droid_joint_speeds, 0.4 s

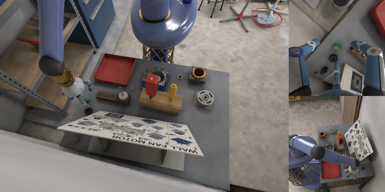R joints 48 60 33 83 -40 49 -106, 538 -249 49, 0 0 -100, -24 97 0, 89, tips 0 -57 147, 42 25 147, -44 25 147. Torso joints 594. Base. Camera 760 140 688, -41 -14 -90, -23 97 -5

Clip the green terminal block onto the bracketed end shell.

[0.00, 0.00, 0.00, -0.01, 0.00, 0.00, 0.00, 0.61, 0.000, 0.027, 0.000, -0.029, -0.017, 0.000, 0.032, -0.017, 0.000, 0.000, 0.000, 0.000, 0.000]
